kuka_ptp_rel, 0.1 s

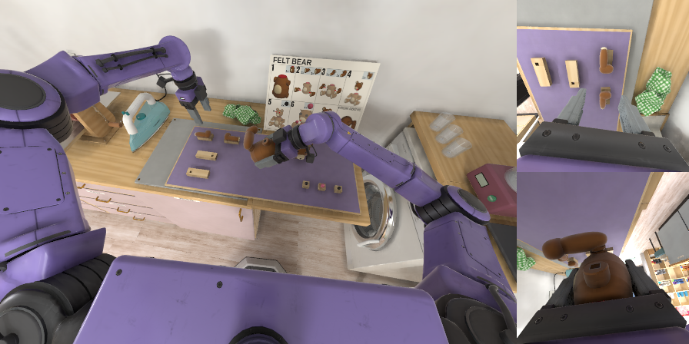R joints 65 38 111 104 81 66 127, 481 33 147, 0 77 -64, -100 0 0, 79. L joints 119 33 46 67 -27 -85 -59, 632 270 166, 6 -10 -99, 97 -23 8, 60. Torso joints 786. Base. Head 6 58. Camera 119 7 615, 53 5 -85, 10 -99 0

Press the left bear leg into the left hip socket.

R: PTP_REL {A1 -0.01, A2 0.04, A3 -0.02, A4 0.16, A5 -0.09, A6 -0.06, A7 0.14}
R: GRIP(69.0)
L: PTP_REL {A1 -2.46, A2 -0.70, A3 0.19, A4 -1.26, A5 -1.52, A6 1.18, A7 0.46}
